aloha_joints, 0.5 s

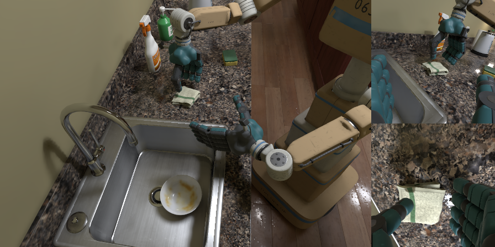R joints 23 41 82 -137 99 -25, 538 -464 938, 10 5 -99, -88 -45 -11, 70, tips 0 -51 181, 43 46 184, 14 46 184, -14 46 184, -43 46 184. L joints 45 -5 33 89 -74 -1, 592 -168 991, 0 -99 -11, -97 -2 23, 156, tips 0 97 180, 43 -93 183, 14 -93 183, -14 -93 183, -43 -93 183. Torso joints 630. Camera 974 258 1650, -32 -56 -77, -81 58 -8
[0.783, -0.081, 0.575, 1.555, -1.298, -0.016, 1.00, 0.000, 0.097, 0.180, 0.043, -0.093, 0.183, 0.014, -0.093, 0.183, -0.014, -0.093, 0.183, -0.043, -0.093, 0.183, 0.397, 0.712, 1.438, -2.396, 1.736, -0.434, 0.45, 0.000, -0.051, 0.181, 0.043, 0.046, 0.184, 0.014, 0.046, 0.184, -0.014, 0.046, 0.184, -0.043, 0.046, 0.184, 0.630]

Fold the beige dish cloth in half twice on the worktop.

[0.781, -0.081, 0.579, 1.553, -1.297, -0.015, 1.00, 0.000, 0.097, 0.180, 0.043, -0.093, 0.183, 0.014, -0.093, 0.183, -0.014, -0.093, 0.183, -0.043, -0.093, 0.183, 0.378, 0.710, 1.466, -2.395, 1.731, -0.394, 0.31, 0.000, -0.036, 0.181, 0.043, 0.037, 0.184, 0.014, 0.037, 0.184, -0.014, 0.037, 0.184, -0.043, 0.037, 0.184, 0.630]
